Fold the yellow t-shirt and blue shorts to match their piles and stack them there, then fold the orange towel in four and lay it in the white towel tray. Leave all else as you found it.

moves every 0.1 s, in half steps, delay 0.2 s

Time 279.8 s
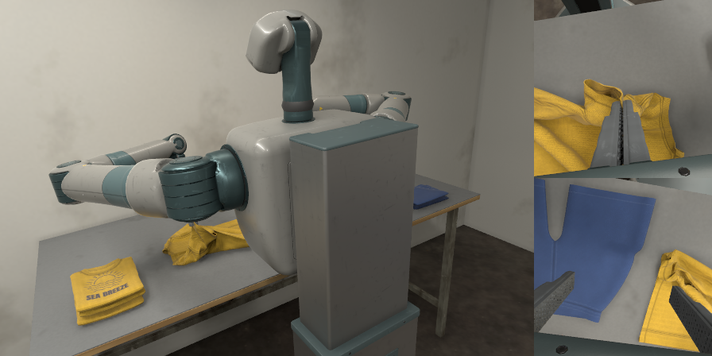C520 R524620558500600500414500450128e608563567 L427639517519593467413500450002e369577468

R577474588 L503506477505500503500
R569478579 L506510467507500505500
R560482568 L507514461509500505500
R541488545 L508516454511500505500
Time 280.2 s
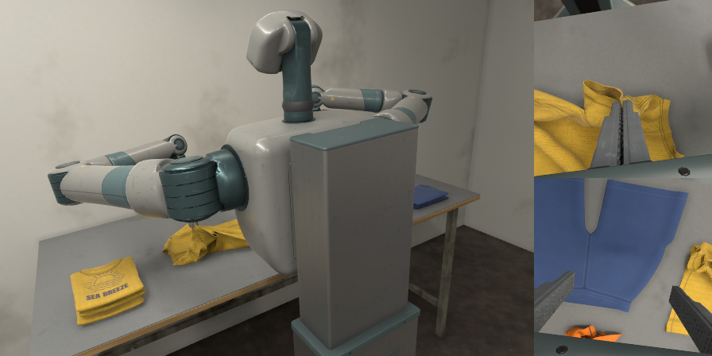C520 R537616574500600500414500450128e620562561 L428640515517593469413500450002e368577466

R519494524 L511518450511500507500
L511522446513500506500
L512526444513500506500
L514532440513498506500
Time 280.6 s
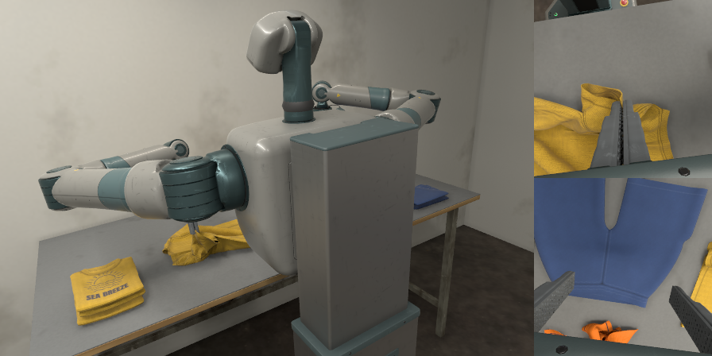C520 R542614580500600500414500450128e623562559 L430643507514596475413500451002e365579460

L516534437513500508500
L516538437513500508500
L516540439513500508500
L514542440515500508500
